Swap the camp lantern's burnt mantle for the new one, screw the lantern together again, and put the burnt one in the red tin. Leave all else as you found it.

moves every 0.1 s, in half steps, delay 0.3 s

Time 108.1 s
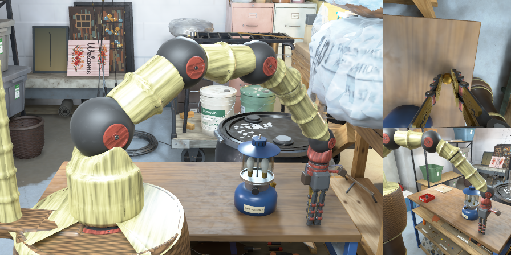C520 R605694563498600500510501401024e540554515

R473400512500486500500
R467396514500486500500
R463396521498486502500
R460398525498486502500
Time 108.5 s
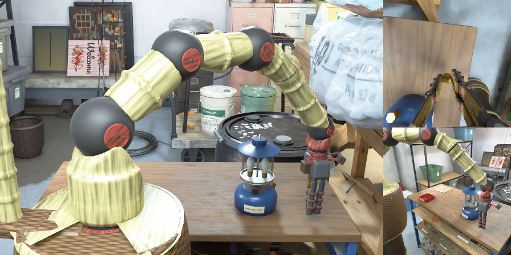C520 R603681564499600501516501401024e537543514

R456400529498486502500
R452398530500484502500
R448398530500484502500
R442400530500486502500
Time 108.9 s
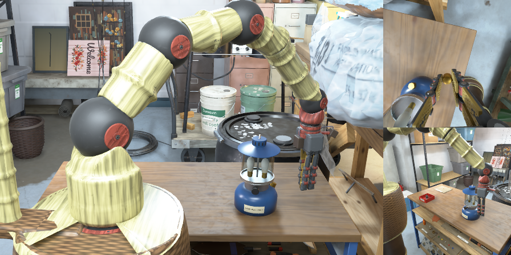C520 R596661568499600500525500403024e529527514

R440406532500486500500
R440414534500486500500
R439422539498486502500
R435428543498486502500
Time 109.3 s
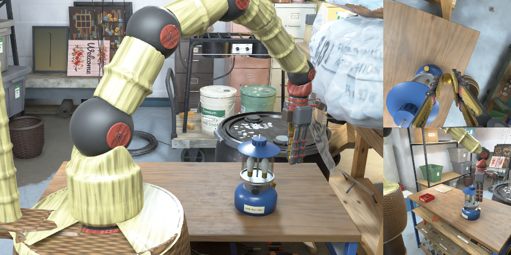C520 R585641575499600500536501407024e519514513

R433442545500486502500
R433458541500486502500
R446482530500490502500
R465498521500494500500
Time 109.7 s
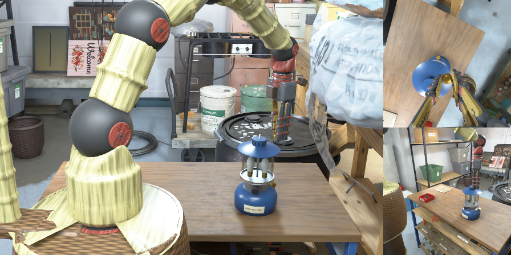C520 R573625583499600500545500411024e509504513

R483512509
R492512503502498500500
R496506498
hold
